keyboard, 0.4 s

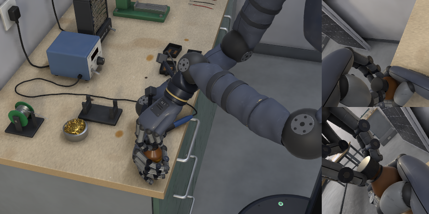R -3 885 742, 64 14 -76, -77 1 -64, 0, tips 15 42 119, 22 50 122, 5 45 121, -13 51 120, -28 80 110. L -31 825 780, -1 100 1, 83 0 56, 18, tips 14 -29 124, 25 -61 125, 6 -62 125, -11 -43 56, -22 -42 51. Camera 941, -1 67 74, 100 1 0

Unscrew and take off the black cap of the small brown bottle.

R> thumb -1 -1 1 L> q13 x13 thumb -5 31 15 index 4 -18 8 middle 0 -13 6
